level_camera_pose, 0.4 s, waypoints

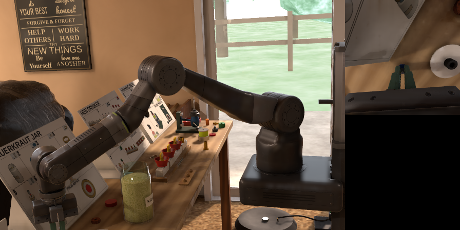R -342 583 1090, 0 100 0, 93 0 37, 8. Base. Camera 1409, -2 23 97, 100 7 0
R414646523500600500593500537008 B500500500

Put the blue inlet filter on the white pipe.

R417634528500600500591500542000
